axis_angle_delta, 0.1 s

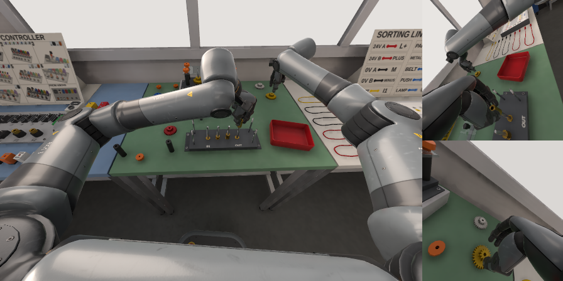R 806 -276 861, -1 0 -100, 100 -10 -1, 33, tips 16 23 124, 26 72 125, 6 72 124, -13 40 67. L 491 -78 913, 0 1 -100, -70 71 0, 7, tips 17 -35 123, 25 -59 125, 6 -57 125, -14 -42 57. Base. Camera 126 4 1251, 62 4 -78, 6 -100 0

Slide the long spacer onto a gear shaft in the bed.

right position: 0.0 0.0 0.0; gripper: 3.3; thumb: 0.0 0.0 0.0; index: 0.0 0.0 0.0; ring: 0.0 0.0 0.0
left position: 0.0 0.0 -0.5; rotation: -0.68 -0.60 0.43 0.1; gripper: 0.0; thumb: 0.1 -0.6 -0.2; index: 0.0 0.4 -0.1; middle: 0.0 0.3 -0.1; ring: 0.0 0.0 0.0
base: 0.0 0.0 0.0
